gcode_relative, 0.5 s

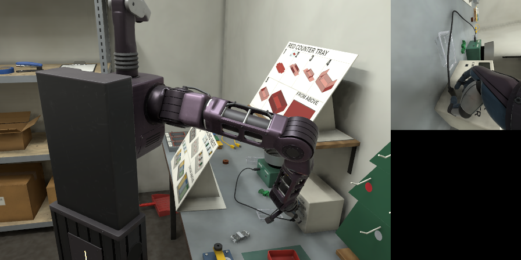R 348 -459 40, 33 -52 -79, 81 58 -4, 9, tips 12 23 92, 16 50 91, 6 38 53, -8 36 46, -18 35 43. Base. Camera -616 -605 705, 81 46 -35, 50 -87 1

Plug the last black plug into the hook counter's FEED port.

G91 G1 X-5.5 Y3.6 Z-0.5 A-0.2 B0.0 C0.0 S7.2
M100 (thumb) 2.4 3.1 -1.1
M100 (index) -0.5 0.9 0.5
M100 (middle) -0.6 -1.0 7.5
M100 (ring) 0.1 -1.5 5.0
M100 (little) -0.5 -1.2 4.7
